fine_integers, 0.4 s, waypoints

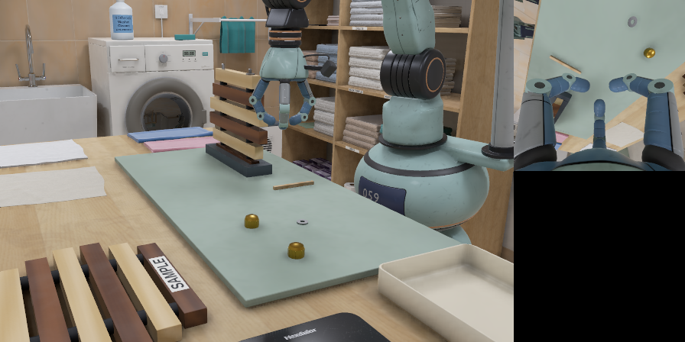R 413 38 170, 0 -1 -100, 99 -13 0, 32, tips 0 -24 132, 21 12 133, -21 12 132. Base. Camera 1039 795 363, -58 -77 -28, -80 60 1
41265,3814,17020,23511,20700,-192,3179,0,-2377,13214,2060,1207,13261,-2066,1229,13232,0,0,0

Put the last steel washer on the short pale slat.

45332,14470,5775,23543,20722,-3,3179,0,-2356,13209,2069,1210,13254,-2076,1232,13224,0,0,0
